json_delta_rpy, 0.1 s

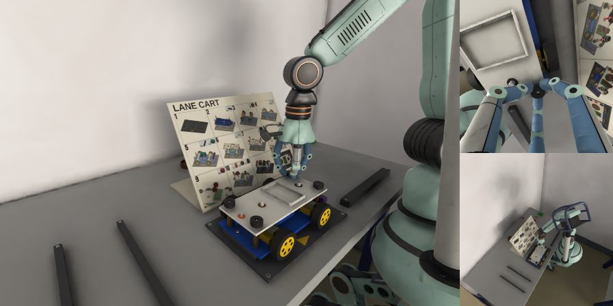R 216 211 90, 0 0 -100, 68 -73 0, 17, tips 0 -14 145, 17 5 146, -14 11 146. Base. Camera -94 687 360, 71 -60 -37, -64 -77 0

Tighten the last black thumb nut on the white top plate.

{"arm": {"position": {"x": 0.1, "y": 0.0, "z": -0.5}, "rotation": {"roll": -0.2, "pitch": -0.3, "yaw": 1.8}, "grip": 0.16}}
